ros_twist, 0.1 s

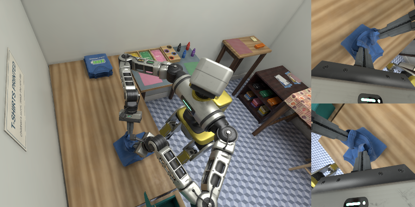R 388 -65 154, 20 46 -86, 80 -59 -13, 3. L 390 20 157, 18 -47 -86, -82 -56 13, 4. Base. Camera 609 357 1028, -40 -48 -78, -87 48 15

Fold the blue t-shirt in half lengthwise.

right_twist: {linear: {x: -0.079, y: 0.001, z: -0.060}, angular: {x: 0.00, y: 0.10, z: 0.01}}
right_gripper: {position: 0.006}
left_twist: {linear: {x: -0.072, y: -0.006, z: -0.061}, angular: {x: -0.02, y: 0.10, z: 0.04}}
left_gripper: {position: 0.006}
cmd_vel: {linear: {x: 0.000, y: 0.000}, angular: {z: 0.00}}
